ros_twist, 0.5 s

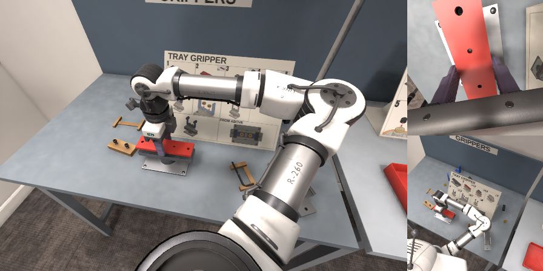R 629 92 78, 0 0 -100, 96 -27 0, 49. Base. Camera 249 -6 527, 67 -5 -74, -7 -100 0

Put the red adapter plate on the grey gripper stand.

twist: {linear: {x: -0.001, y: -0.005, z: -0.004}, angular: {x: 0.00, y: -0.02, z: 0.02}}
gripper: {position: 0.044}
cmd_vel: {linear: {x: 0.000, y: 0.000}, angular: {z: 0.000}}
